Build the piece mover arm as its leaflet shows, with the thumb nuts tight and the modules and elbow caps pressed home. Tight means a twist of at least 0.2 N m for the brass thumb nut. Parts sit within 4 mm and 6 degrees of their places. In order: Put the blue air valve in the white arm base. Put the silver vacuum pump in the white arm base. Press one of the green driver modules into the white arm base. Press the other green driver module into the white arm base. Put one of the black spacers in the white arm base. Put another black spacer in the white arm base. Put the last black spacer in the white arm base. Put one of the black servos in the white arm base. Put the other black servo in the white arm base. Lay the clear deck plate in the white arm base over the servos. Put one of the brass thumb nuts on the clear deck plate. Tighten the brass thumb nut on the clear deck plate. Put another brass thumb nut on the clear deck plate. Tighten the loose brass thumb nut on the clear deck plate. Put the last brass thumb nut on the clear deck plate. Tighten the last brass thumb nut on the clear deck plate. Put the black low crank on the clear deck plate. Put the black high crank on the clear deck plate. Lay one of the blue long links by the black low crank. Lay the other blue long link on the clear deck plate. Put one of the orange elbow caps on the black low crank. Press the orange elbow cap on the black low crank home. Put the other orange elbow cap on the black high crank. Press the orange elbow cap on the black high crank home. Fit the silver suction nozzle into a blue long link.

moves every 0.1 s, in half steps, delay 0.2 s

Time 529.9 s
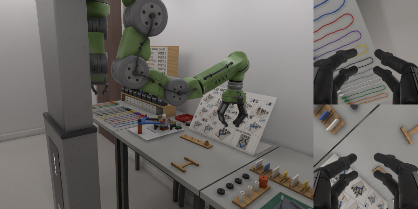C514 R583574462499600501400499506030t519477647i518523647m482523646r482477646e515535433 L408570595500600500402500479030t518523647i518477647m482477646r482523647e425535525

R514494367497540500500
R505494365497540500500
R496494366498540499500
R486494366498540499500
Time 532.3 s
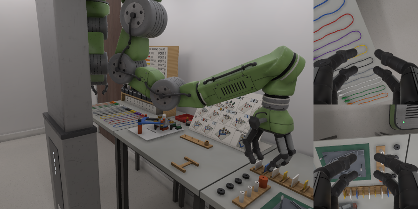C514 R575571378500600500443500582030t519477647i518523647m482523646r482477646e511533412 L408570595500600500402500479030t518523647i518477647m482477646r482523647e425535525

done
